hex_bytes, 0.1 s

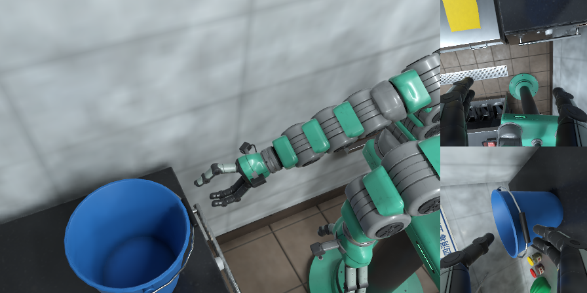R 4 819 508, -86 44 -25, 45 89 1, 64, tips 0 -41 146, 12 40 146, -12 40 146. L 264 788 319, 0 100 0, -23 0 97, 126, tips 0 75 145, 12 -74 147, -12 -74 147. Camera 1949, 3 79 62, 100 -4 0

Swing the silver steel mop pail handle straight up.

7FE8288258008008007E0800800800800800800800800800800800800800800800000800800800800800800800800800
